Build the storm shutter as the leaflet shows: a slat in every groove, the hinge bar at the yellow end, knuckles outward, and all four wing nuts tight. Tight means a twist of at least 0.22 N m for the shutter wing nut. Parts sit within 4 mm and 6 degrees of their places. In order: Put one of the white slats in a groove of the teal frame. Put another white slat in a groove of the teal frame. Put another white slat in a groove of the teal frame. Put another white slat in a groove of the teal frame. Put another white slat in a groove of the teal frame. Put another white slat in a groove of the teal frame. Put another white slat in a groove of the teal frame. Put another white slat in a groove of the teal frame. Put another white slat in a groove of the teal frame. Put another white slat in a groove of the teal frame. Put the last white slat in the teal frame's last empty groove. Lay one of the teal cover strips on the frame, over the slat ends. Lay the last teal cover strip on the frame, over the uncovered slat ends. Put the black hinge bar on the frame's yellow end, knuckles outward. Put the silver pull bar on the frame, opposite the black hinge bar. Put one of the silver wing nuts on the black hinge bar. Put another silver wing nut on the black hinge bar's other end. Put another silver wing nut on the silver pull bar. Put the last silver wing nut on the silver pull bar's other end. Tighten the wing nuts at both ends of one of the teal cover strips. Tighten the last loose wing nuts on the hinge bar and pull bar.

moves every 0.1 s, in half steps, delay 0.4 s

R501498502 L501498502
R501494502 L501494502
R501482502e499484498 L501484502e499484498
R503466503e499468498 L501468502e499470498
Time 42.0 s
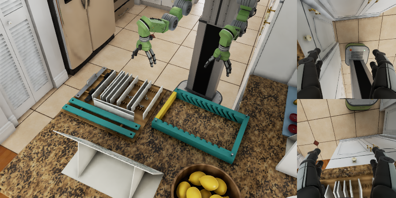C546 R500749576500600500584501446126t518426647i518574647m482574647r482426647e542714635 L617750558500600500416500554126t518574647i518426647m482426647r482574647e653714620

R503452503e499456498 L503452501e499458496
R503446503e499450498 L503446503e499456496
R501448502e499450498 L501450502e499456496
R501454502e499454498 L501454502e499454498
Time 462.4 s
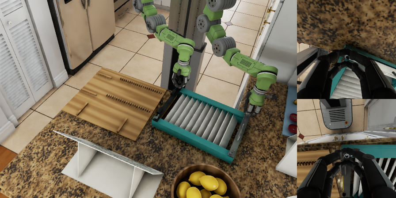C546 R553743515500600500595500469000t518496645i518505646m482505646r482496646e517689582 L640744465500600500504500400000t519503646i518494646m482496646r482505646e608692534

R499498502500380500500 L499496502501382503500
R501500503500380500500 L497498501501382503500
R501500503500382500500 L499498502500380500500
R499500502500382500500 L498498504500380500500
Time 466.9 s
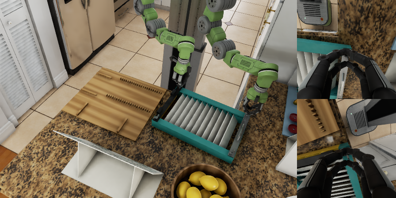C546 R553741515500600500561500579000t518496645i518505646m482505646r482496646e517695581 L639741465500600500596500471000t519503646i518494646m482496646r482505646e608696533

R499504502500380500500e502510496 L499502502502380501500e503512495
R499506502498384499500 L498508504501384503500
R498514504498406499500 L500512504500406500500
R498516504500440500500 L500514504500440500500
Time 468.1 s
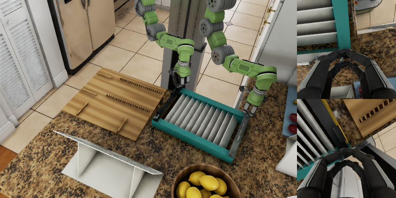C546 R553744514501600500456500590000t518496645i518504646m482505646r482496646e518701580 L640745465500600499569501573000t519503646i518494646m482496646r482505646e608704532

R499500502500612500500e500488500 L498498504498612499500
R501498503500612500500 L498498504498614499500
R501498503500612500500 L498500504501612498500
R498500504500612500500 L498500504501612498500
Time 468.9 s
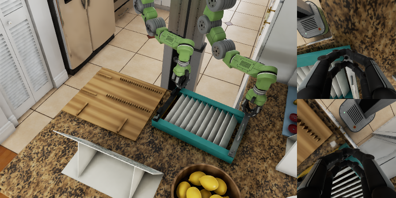C546 R553745514500600500597500524000t518496645i518505646m482505646r482496646e517692582 L639745465500600500557500418000t519503646i518494646m482496646r482505646e608695534

R500492504498516499500 L501494507500516500500
R500484504498430499500 L502488505500430500500
R498482504500390500500 L501482503500388500500
R499484502500380500500 L499482502500380500500
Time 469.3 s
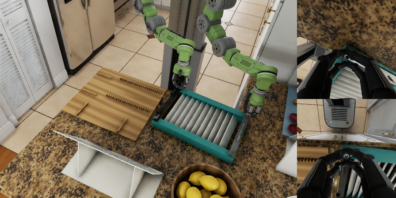C546 R553745515500600501586501448000t518496645i518505646m482505646r482496646e517689582 L639745465500600500481500402000t519503646i518494646m482496646r482505646e607692535

R500490500500378500500 L497488501500380500500
R497494501500380500500 L497494501500380500500
R498498504500380500500 L499496502499380502500
R498500504498382499500 L499498502499382502500
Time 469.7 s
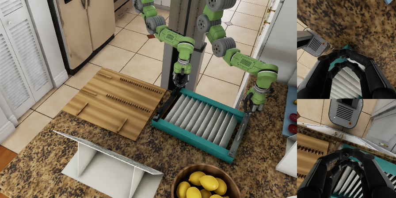C546 R553741515500600500599500513000t518496645i518505646m482505646r482496646e517691582 L640742465500600500547500412000t519503646i518494646m482496646r482505646e608694534

R500500504498380499500 L499498502502380501500
R500498504500380500500 L499498502502380501500
R499498502500380500500 L501500503500380500500e502512496
R497502501500380500500 L500502504500380500500
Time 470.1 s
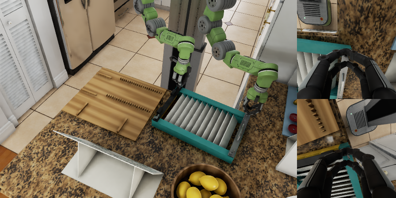C546 R553741515500600500561500579000t518496645i518505646m482505646r482496646e517694581 L640741465500600499596500471000t519503646i518494646m482496646r482505646e608697534

R499504502500380500500 L497504505499380502500
R498506504498384499500e503508495 L499504502499384502500e502512496
R500514504498406499500 L501510503500406500500
R499516502500440500500 L501514503500440500500
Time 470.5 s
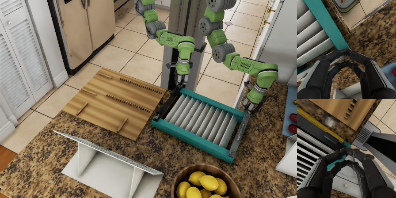C546 R553741515501600500476500597000t518496645i518505646m482505646r482496646e518698581 L640742465500600500583500556000t519503646i518494646m482496646r482505646e608700532

R499512502500510500500 L499510502500510500500
R499504502500576500500e499506502 L502504501500576500500
R498502504500606500500 L500500504500606500500
R498502504500614500500 L500500504498614499500
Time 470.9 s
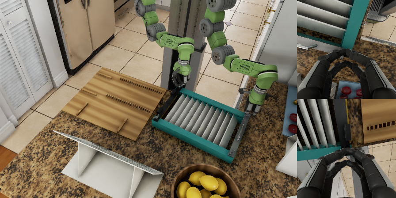C546 R554744515501600500416500554000t518496645i518505646m482505646r482496646e518701580 L640744465500600499521501598000t519503646i518494646m482496646r482505646e609704532

R499502506500614500500 L500500504498614499500
R500500504500612500500 L500500504498612499500
R500498504500612500500 L498500504500612500500
R501500503500612500500 L498500504501612498500
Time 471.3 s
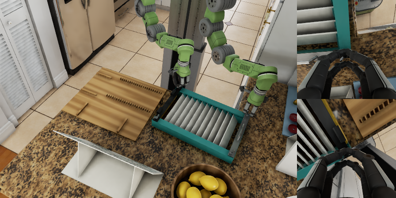C546 R553745514501600500456500590000t518496645i518504646m482505646r482496646e518702580 L640745465499600500568501573000t519503646i518494646m482496646r482505646e609703532

R499500502500610500500e500488500 L497502505499612497500
R499500502500612500500 L497502505498612499500
R499500502500612500500 L497502505500612500500
R498500504500612500500 L497502505501612498500
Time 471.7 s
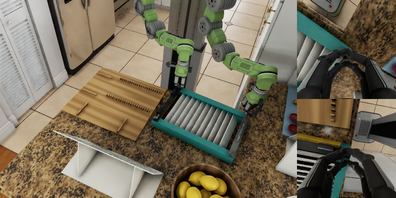C546 R553745515500600500537500593000t518496645i518505646m482505646r482496646e517698581 L640745465499600500600501498000t519503646i518494646m482496646r482505646e608700533

R498500504502612501500 L497500505501612498500
R498502504502612501500 L497500505500612500500
R498502504500612500500e499492502 L498500504498612499500
R497502505500604500500 L498500504498604499500
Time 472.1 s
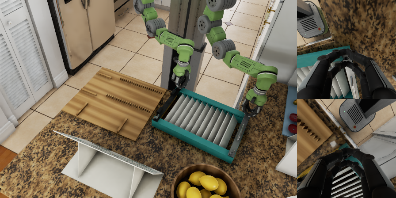C546 R553745514500600500594500535000t518496645i518505646m482505646r482496646e517695582 L640745465499600499565500424000t519503646i518494646m482496645r482505646e608696534

R499500506500566500500 L500498504500566500500
L501496503500524500500
L501498503
hold
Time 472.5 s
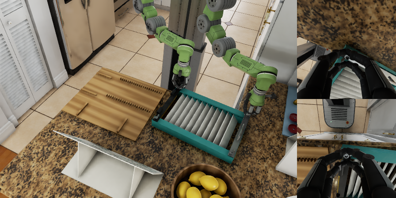C546 R553745514500600501589501454000t518496645i518505646m482505646r482496646e517691582 L639746465500600500488500401000t519503646i518494646m482496646r482505646e607693535

R499498502498494499500 L501496503498494499500
R499492502498456499500 L501492503500454500500
R499484502500410500500 L501486503500410500500
R501480503500386500500 L499482502500386500500
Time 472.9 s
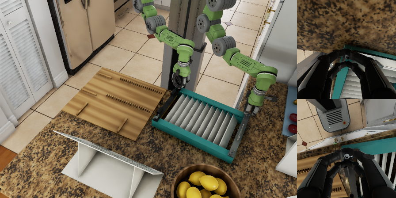C546 R553745515500600501578501438000t518496645i518505646m482505646r482496646e517690582 L639746465500600500469500405000t519503646i518494646m482496646r482505646e607691535

R499482502500380500500 L497484501500380500500
R498488504500380500500 L497488501500380500500
R498494504500382500500 L496492503499382502500
R498498504500380500500 L498494504501380503500
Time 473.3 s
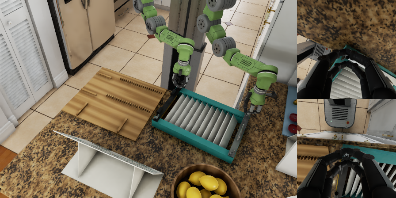C546 R553743515500600500599500489000t518496645i518505646m482505646r482496646e517691582 L640743465500600499524499403000t519503646i518494646m482496646r482505646e608693534

R501498503500380500500 L500496504501380503500
R501498503498380499500 L499498502500380500500
R499500502498380499500 L499500502500382500500
R498500504500380500500 L499500502502380501500
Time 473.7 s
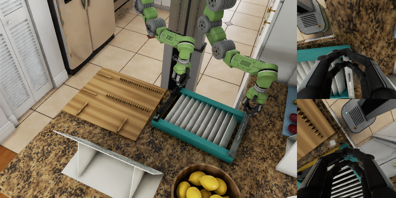C546 R553741515500600500579500562000t518496645i518505646m482505646r482496646e517693581 L639742465500600499585500448000t519503646i518494646m482496646r482505646e608696534

R499500502500382500500 L499498502499380502500
R499504502500380500500 L499502502500380500500e500506500
R497508501500384500500 L500508504500384500500
R498512504498404499500 L500512504499404502500
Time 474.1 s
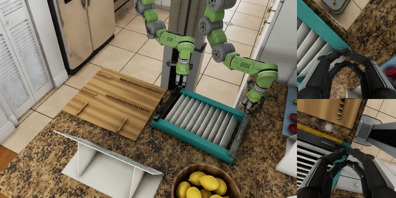C546 R553741514500600500501500600000t518496645i518505646m482505646r482496646e518697581 L640742465500600499594500534000t519503646i518494646m482496646r482505646e608700533

R498516504498434499500 L499516502499434502500
R498512504500502500500 L498512504500502500500
R500506504500572500500 L498504504500572500500
R500500504500604500500 L498500504500606500500
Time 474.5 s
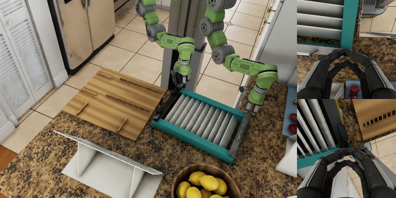C546 R553743514501600500425500566000t518496645i518505646m482505646r482496646e518702579 L640743465500600499535501594000t519503646i518494646m482496646r482505646e609703532

R500498504500612500500 L500498504499612497500
R500498504500614500500 L500498504498612499500
R501498503500612500500 L500498504500612500500
R501498503500612500500 L498500504500612500500
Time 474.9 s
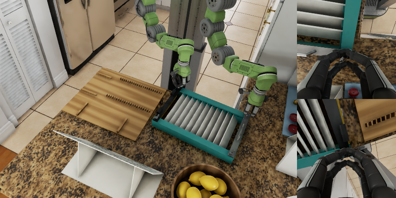C546 R554745514501600500436501577000t518496645i518504646m482505646r482496646e518703580 L640745465499600500550501587000t519503646i518494646m482496646r482505646e609704532

R501498503500612500500 L498500504500612500500
R501500503500612500500 L497500505500612500500
R500500504500612500500 L497502505498612499500
R498500504500612500500 L499502506498612499500
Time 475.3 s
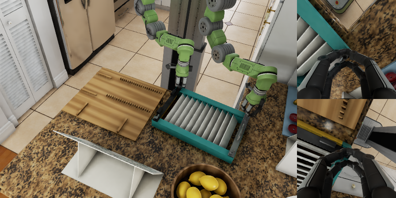C546 R553745514500600500515500599000t518496645i518505646m482505646r482496646e517699581 L640745465500600499598501521000t519503646i518494646m482496646r482505646e608701533

R500500504500612500500 L499500506501612498500
R499500502500612500500 L498502504501612498500
R499500502500612500500e500494500 L499502502498612499500
R498502504500612500500 L498500504498612499500
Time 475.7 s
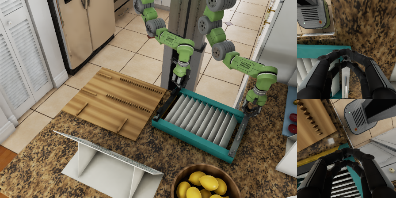C546 R553745515500600500584500555000t518496645i518505646m482505646r482496646e517694582 L640745465499600499581500441000t519503646i518494646m482496646r482505646e608698534

R498500504500602500500 L500500504498602499500
R497494505500526500500 L498492504500526500500
R497488505500436500500 L500484504500436500500e501494498
R498484504500390500500e501504498 L498480504500390500500e501502498
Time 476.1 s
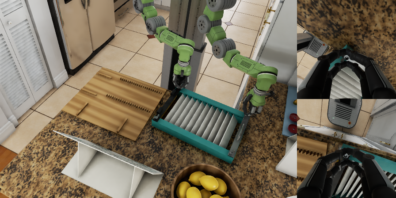C546 R554745514500600500597500475000t518496645i518505646m482505646r482496646e517691582 L640746465499600500511500401000t519503646i518494646m482496646r482505646e608694534

R499482502500380500500 L498482504500380500500
R497486501500380500500 L499488502500382500500
R499492502500380500500 L500494500502380501500
R499498502500380500500 L499496502502380501500
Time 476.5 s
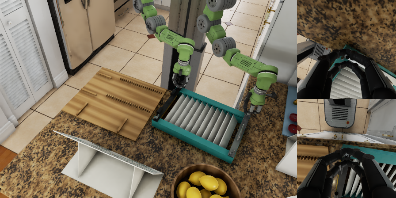C546 R553743515500600500599500489000t518496645i518505646m482505646r482496646e517690582 L640743465499600500524500403000t519503646i518494646m482496646r482505646e608693534

R499500502500380500500 L498498504500380500500
R499500502500380500500 L498498504500380500500
R498500504500382500500 L501498503499382502500
R500498504498380499500 L501498503499380502500
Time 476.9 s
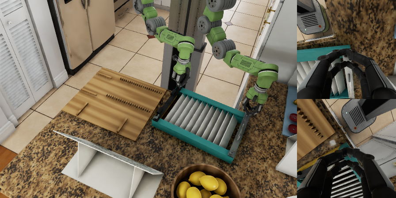C546 R553741515500600500579500562000t518496645i518505646m482505646r482496646e517692582 L640742465499600500585500448000t519503646i518494646m482496646r482505646e608696533

R499500502498382499500 L498500504500380500500
R499504502500382500500e502510496 L498502504502382501500e502510496
R498506504500384500500 L499506502499384502500
R497512505500402500500 L499512502499404502500
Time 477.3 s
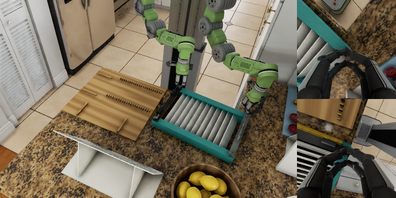C546 R553741514500600500501500600000t518496645i518505646m482505646r482496646e518696581 L640742465500600499594501534000t519503646i518494646m482496646r482505646e608700533

R497516505500434500500 L498516504500434500500
R498512504500502500500e502528496 L498512504500502500500e497498505
R499506502500570500500e502516496 L498504504500570500500e497486505
R500504504500606500500 L498498504500606500500
